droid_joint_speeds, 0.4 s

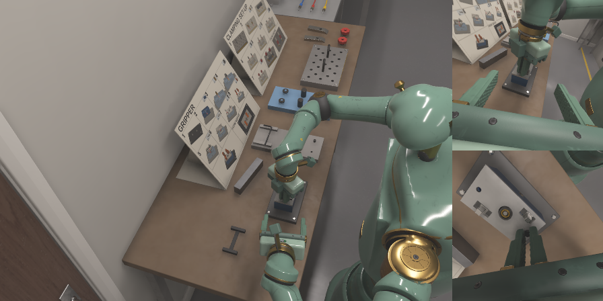R joints 77 17 -76 108 -153 129 163, 402 -25 79, 0 1 -100, -84 54 0, 8. L joints 98 79 -105 135 -44 27 -76, 366 129 194, 17 -92 -34, -98 -18 -1, 90. Torso joints 328. Base. Camera 244 732 1219, 27 -59 -76, -94 -33 -7

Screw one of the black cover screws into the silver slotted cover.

[0.00, 0.00, 0.00, 0.00, 0.00, 0.00, 0.00, 0.79, 0.00, 0.01, 0.00, 0.00, 0.00, 0.00, -0.01, 0.19, 0.000, 0.000, 0.000, 0.000]
